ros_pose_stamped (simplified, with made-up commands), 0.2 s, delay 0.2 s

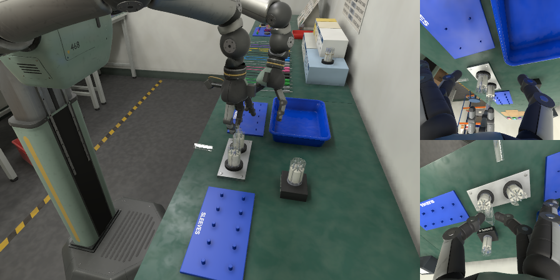R 561 -4 143, 4 -7 -100, 24 97 -6, 15, tips 0 -18 145, 23 96 135, 0 15 146, -23 94 136. L 630 165 106, -15 -34 -93, 92 -39 0, 105, tips 0 62 145, 23 -102 129, 0 -61 147, -23 -102 129. Base. Camera 664 -664 568, -21 79 -58, 97 24 -3
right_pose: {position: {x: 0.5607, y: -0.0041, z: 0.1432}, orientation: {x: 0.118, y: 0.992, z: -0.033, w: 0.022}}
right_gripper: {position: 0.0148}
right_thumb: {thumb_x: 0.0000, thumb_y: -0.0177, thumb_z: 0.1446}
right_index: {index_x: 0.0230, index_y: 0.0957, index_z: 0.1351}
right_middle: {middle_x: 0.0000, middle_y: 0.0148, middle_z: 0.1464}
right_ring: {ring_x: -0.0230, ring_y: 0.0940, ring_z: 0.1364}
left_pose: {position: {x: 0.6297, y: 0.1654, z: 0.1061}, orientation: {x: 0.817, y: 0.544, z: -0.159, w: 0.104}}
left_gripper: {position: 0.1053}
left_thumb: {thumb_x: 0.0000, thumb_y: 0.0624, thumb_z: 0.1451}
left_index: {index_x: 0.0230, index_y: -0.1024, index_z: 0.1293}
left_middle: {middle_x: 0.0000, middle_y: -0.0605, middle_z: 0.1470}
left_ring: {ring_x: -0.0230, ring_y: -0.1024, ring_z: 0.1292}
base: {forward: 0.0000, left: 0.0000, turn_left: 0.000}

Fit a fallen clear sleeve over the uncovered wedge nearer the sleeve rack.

right_pose: {position: {x: 0.5587, y: -0.0064, z: 0.1365}, orientation: {x: 0.118, y: 0.992, z: -0.033, w: 0.022}}
right_gripper: {position: 0.0001}
right_thumb: {thumb_x: 0.0000, thumb_y: -0.0168, thumb_z: 0.1449}
right_index: {index_x: 0.0230, index_y: 0.0986, index_z: 0.1326}
right_middle: {middle_x: 0.0000, middle_y: 0.0118, middle_z: 0.1461}
right_ring: {ring_x: -0.0230, ring_y: 0.0983, ring_z: 0.1326}
left_pose: {position: {x: 0.6298, y: 0.1653, z: 0.1061}, orientation: {x: 0.817, y: 0.545, z: -0.159, w: 0.104}}
left_gripper: {position: 0.1060}
left_thumb: {thumb_x: 0.0000, thumb_y: 0.0628, thumb_z: 0.1450}
left_index: {index_x: 0.0230, index_y: -0.1023, index_z: 0.1294}
left_middle: {middle_x: 0.0000, middle_y: -0.0613, middle_z: 0.1469}
left_ring: {ring_x: -0.0230, ring_y: -0.1023, ring_z: 0.1293}
base: {forward: -0.0001, left: 0.0002, turn_left: 0.000}
